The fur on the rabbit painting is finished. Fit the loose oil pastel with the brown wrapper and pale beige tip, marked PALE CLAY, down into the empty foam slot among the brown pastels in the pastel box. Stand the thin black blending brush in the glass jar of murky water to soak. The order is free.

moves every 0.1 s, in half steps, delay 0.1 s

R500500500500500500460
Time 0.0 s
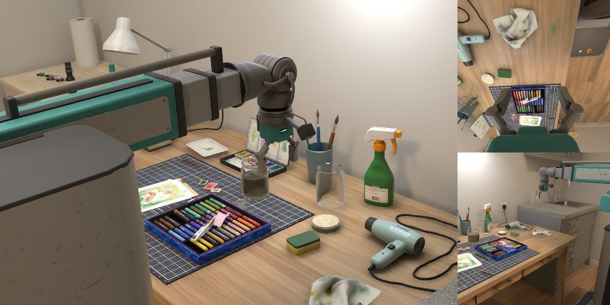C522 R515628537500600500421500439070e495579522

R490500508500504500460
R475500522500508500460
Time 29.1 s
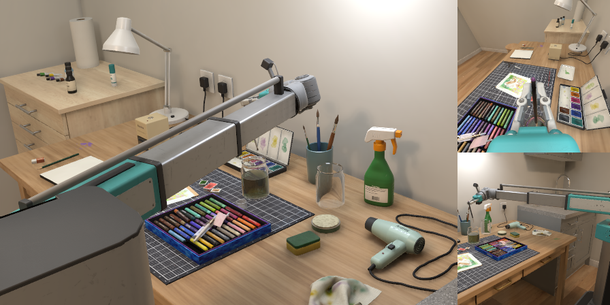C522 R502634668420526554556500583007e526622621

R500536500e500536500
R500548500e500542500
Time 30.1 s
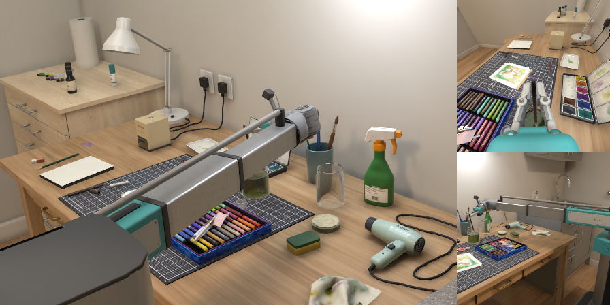C522 R502658668421528554556500583007e526646621

R500548500e500544500
R500542500e500544500
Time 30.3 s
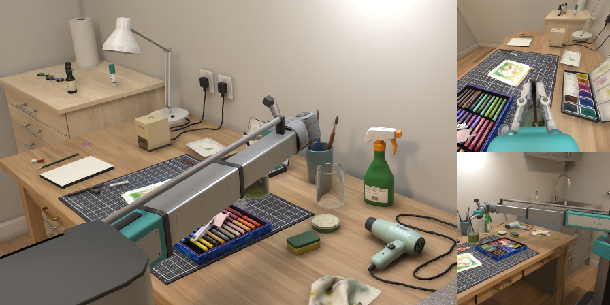C522 R502662668421528554556500583007e526648621

R500530500e500536498
hold
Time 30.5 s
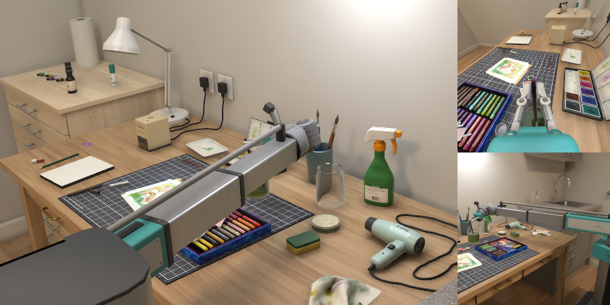C522 R502667668420527554556500583007e526653621

hold
hold
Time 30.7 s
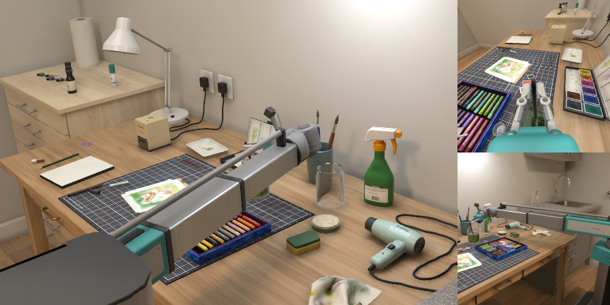C522 R502668668420526554556500583007e526656621

hold
hold
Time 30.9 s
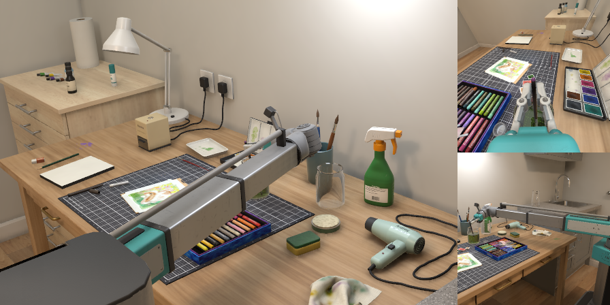C522 R502668668420526554556500583007e526655621

R500500500500500500529
hold
hold
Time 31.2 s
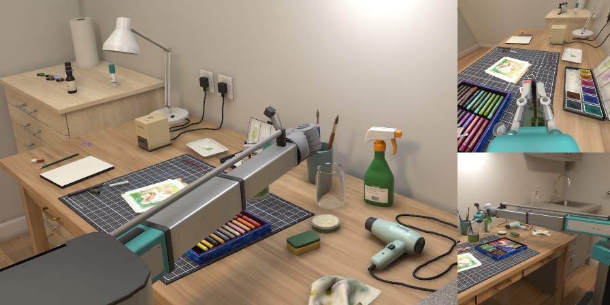C522 R502668668420526554556500583007e526655621

hold
hold
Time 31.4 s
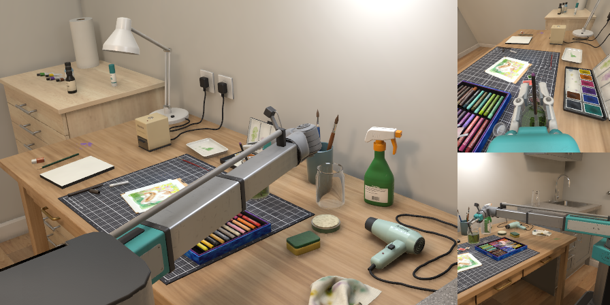C522 R502668668420526554556500583018e526655621

hold
hold
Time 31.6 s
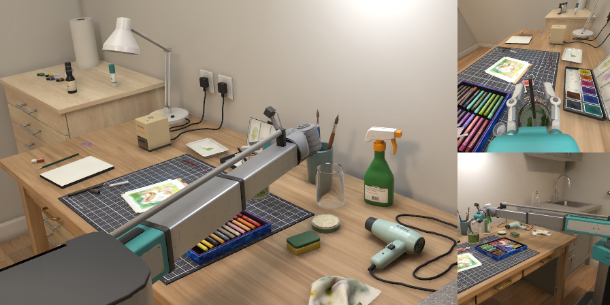C522 R502668668420526554556500583036e526655621

hold
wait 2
R500496500
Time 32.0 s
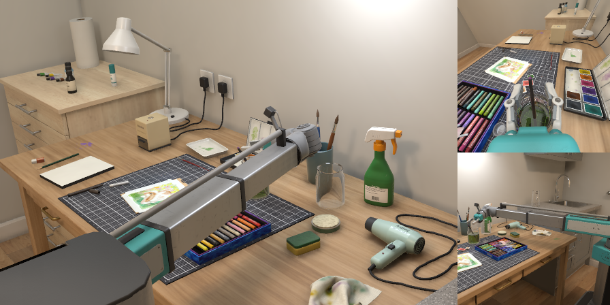C522 R502668668420526554556500583036e526655621

R500486500e500486500
R500470500e500470500
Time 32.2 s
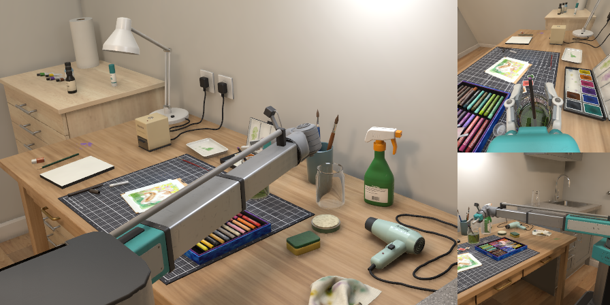C522 R502668668420526554556500583036e526655621

R500454500e500460498
R498444500e500456498
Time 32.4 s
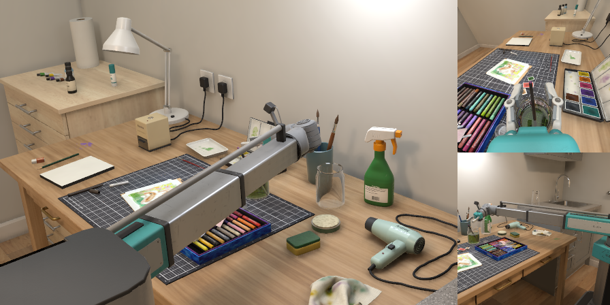C522 R502664668420526554556500583036e526652621

R500442500e500456498
R500448500e500456498
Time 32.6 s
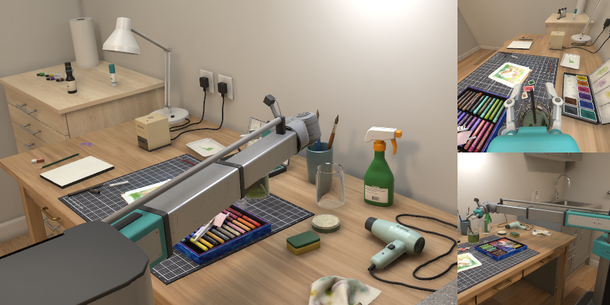C522 R502658668420525555556500583036e526647621

R500450500e500456500
R500458500e498456500
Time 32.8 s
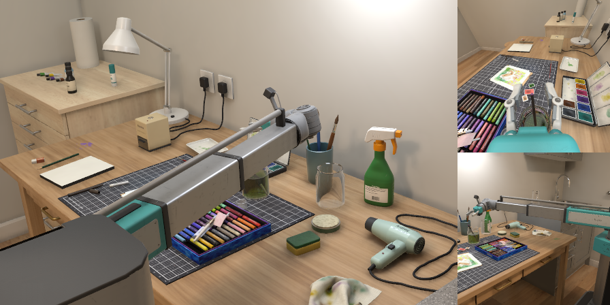C522 R502653668420524555556500583036e526642621

R500472500e498468500
hold
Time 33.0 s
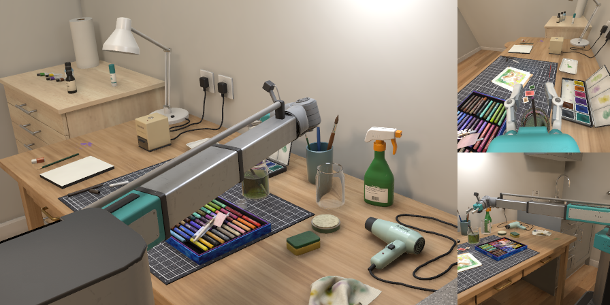C522 R502649668420526554556500583036e526637621

hold
hold
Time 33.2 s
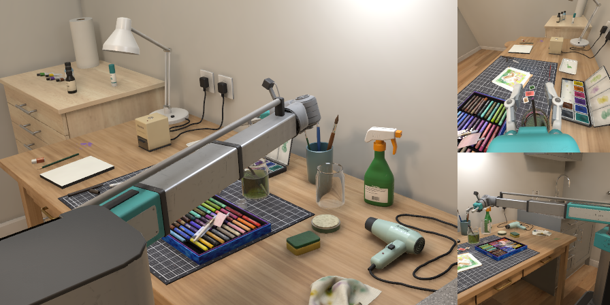C522 R502648668420526554556500583036e526635621

hold
hold
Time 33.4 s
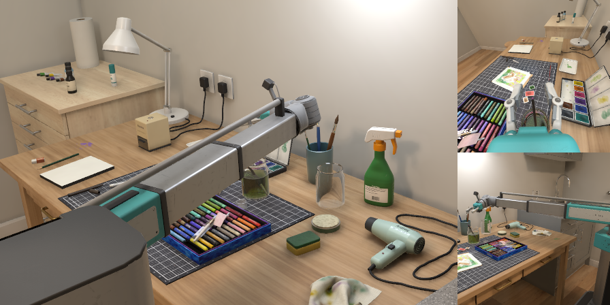C522 R502648668420526554556500583036e526635621

hold
hold
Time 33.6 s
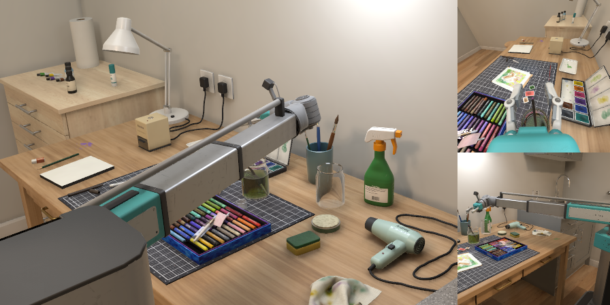C522 R502648668420526554556500583036e526635621

hold
hold
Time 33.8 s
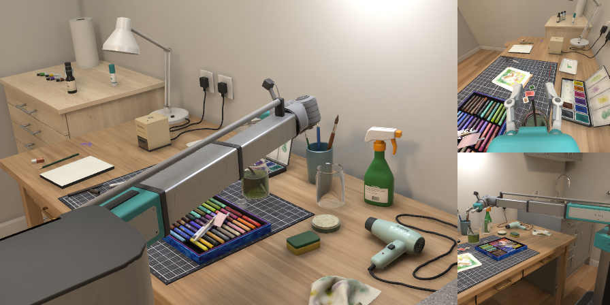C522 R502648668420526554556500583036e526635621

hold
hold
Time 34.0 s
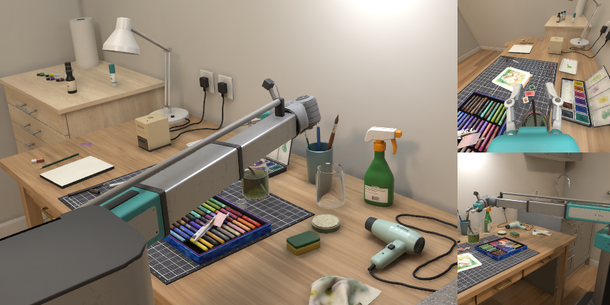C522 R502648668420526554556500583036e526635621

done
